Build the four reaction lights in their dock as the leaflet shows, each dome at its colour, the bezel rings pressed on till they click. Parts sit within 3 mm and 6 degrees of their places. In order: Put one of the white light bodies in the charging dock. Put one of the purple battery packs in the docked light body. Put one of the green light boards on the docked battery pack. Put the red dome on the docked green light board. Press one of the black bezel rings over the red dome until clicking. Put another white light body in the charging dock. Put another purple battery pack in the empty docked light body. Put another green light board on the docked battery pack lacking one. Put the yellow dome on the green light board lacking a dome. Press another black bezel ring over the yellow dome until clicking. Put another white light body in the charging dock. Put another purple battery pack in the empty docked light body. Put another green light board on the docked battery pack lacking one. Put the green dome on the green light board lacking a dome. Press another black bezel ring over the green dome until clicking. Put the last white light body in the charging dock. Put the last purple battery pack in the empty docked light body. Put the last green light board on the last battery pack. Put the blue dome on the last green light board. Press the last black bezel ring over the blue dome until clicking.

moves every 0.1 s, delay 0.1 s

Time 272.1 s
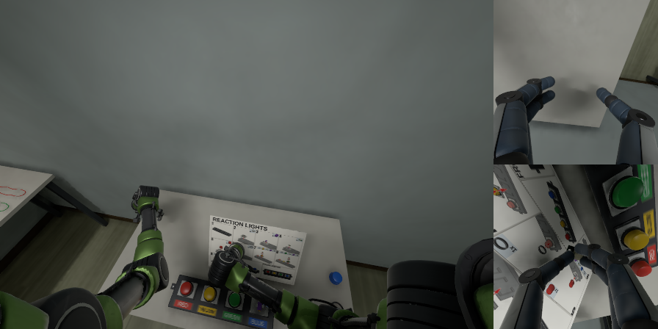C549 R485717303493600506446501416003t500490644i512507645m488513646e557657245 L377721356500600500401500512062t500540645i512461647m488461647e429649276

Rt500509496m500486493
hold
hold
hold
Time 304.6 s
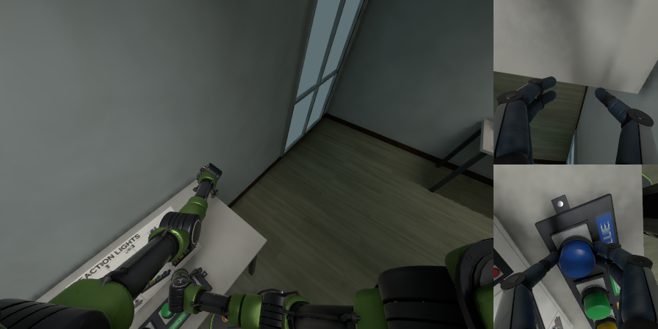C549 R435741283503600498556497417049t500468644i512534646m488533646e522651253 L444721394500600500420500560058t500538645i512463647m488463646e451633303

hold
hold
R502500500
R502497500
R502496500
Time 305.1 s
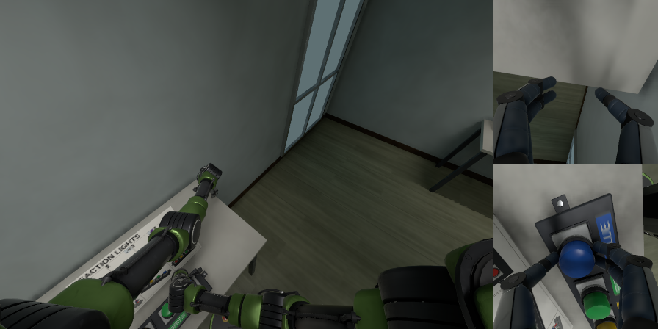C549 R435741283502600498556497417049t500468645i512534646m488533646e522651253 L444721394500600500420500560058t500538645i512463647m488463646e451632303

hold
hold
hold
hold
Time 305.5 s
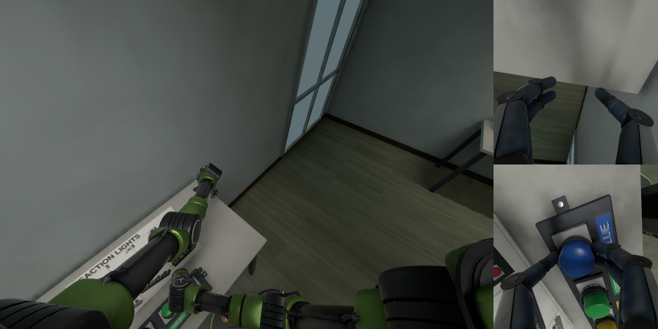C549 R436741283502600498556497417049t500467645i512534646m488533646e523651253 L445721394500600500420500560058t500538645i512463647m488463646e451632303

R501500499t500515497i500485496m500486497
R500501499t500505499i500495499m500495499
Rt500499500i500501500m500501500
Rt500498500i500502500m500502500
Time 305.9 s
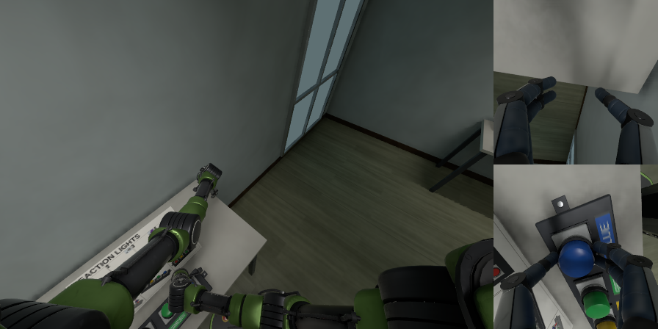C549 R436741283502600498556497417050t500466645i512534646m488534646e522651253 L445721394500600500420500560058t500538645i512463647m488463646e451633303

R501500499t500497500i500503500m500503500
R501498499t500496500i500504500m500504500
R501487499t500495500i500504500m500504500
R502472498i500502500
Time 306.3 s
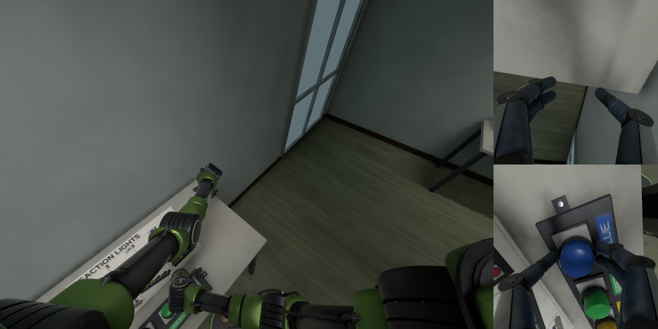C549 R435741283503600499556497417056t500464645i512537646m488537646e522651253 L444721394500600500420500560058t500538645i512463647m488463646e451632303

R505451498
R511436497t500496500i500503500m500503500
R525431496500500501500
R540436496501500501500t500497501i500503500m500503500
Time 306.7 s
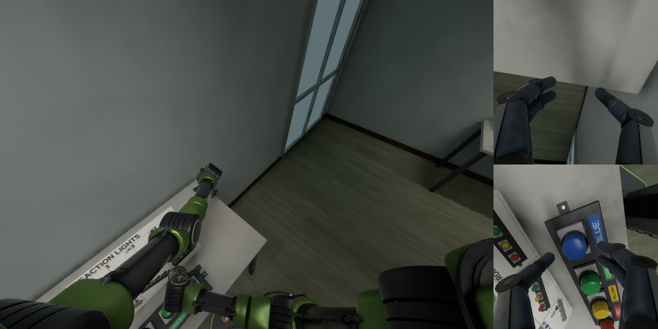C549 R437725282502600499556498417065t500458645i512541647m488540646e528653252 L445721394500600500420500560058t500538645i512463647m488463646e451633303

R552450495501500501500
R556465495501500501500
R551480495
R540490496
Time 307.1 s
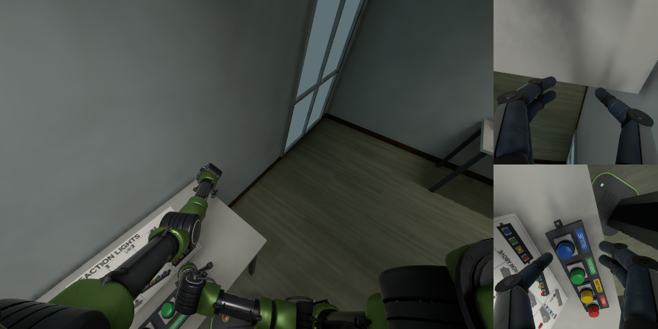C549 R452710281500600500556500417069t500456646i512542646m488542646e544657248 L444721394500600500420500560058t500538645i512463647m488463646e451633303

R525496497
hold
hold
R502500499
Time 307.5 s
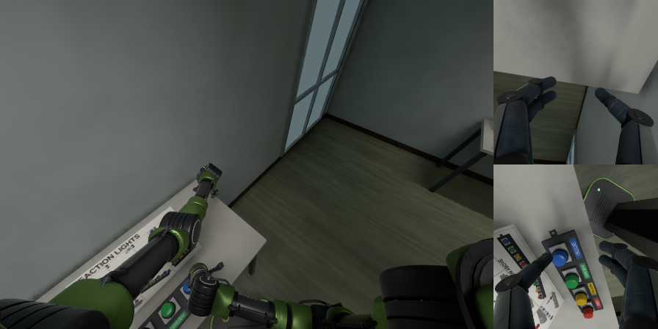C549 R460708281500600500556500417069t500456646i512542646m488542646e554657247 L444721394500600500420500560058t500538645i512463647m488463646e450632303

hold
hold
hold
hold
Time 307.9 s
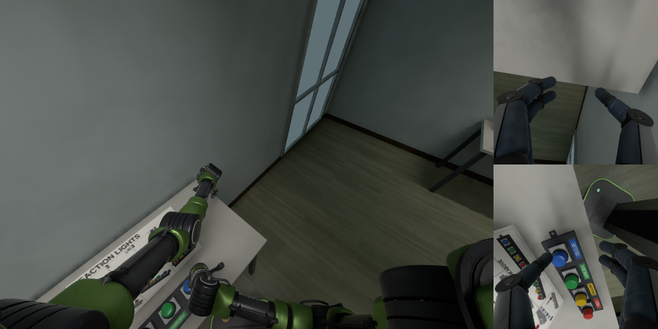C549 R461708281500600500556500417069t500456646i512542646m488542646e554657246 L444721394500600500420500560058t500538645i512463647m488463646e451632303

hold
L500499499
hold
hold
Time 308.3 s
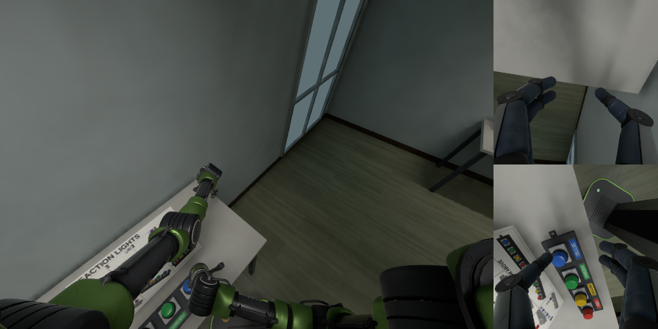C549 R461708281500600500556500417069t500456646i512542646m488542646e554657246 L444721394500600500420500560058t500538645i512463647m488463646e451632303

done
